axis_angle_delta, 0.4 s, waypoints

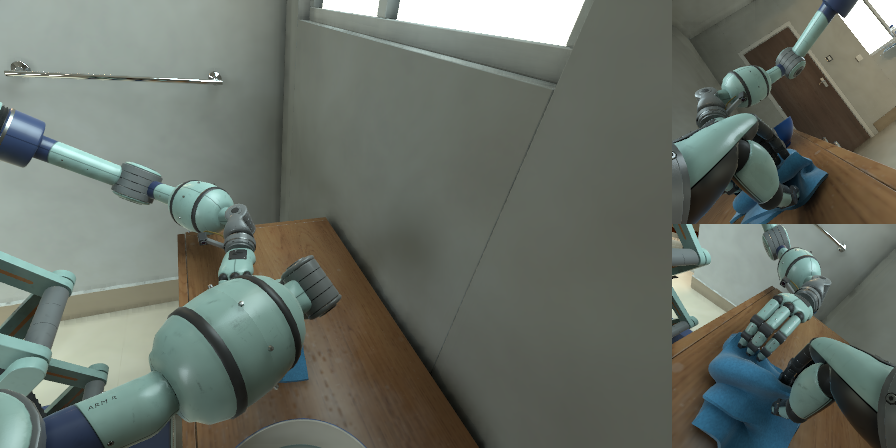R 583 -220 48, 0 0 -100, 0 100 0, 10, tips 15 33 125, 21 58 126, 3 57 126, -13 50 121. L 508 -160 34, -11 -62 -77, 14 76 -63, 37, tips 15 -21 124, 21 -74 126, 4 -74 126, -13 -74 122. Camera 473 -627 548, 37 76 -53, 92 -37 11

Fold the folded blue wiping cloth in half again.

right position: 0.0 0.0 0.0; gripper: 0.0; thumb: -0.1 0.4 -0.1; index: 0.0 -0.3 -0.1; middle: 0.0 -0.1 0.0
left position: -0.1 2.8 -0.1; rotation: -0.05 0.98 -0.19 0.2; gripper: 4.4; thumb: 0.1 0.7 0.0; index: 0.0 0.0 0.0; middle: 0.0 0.0 0.0; ring: 0.0 0.0 0.0
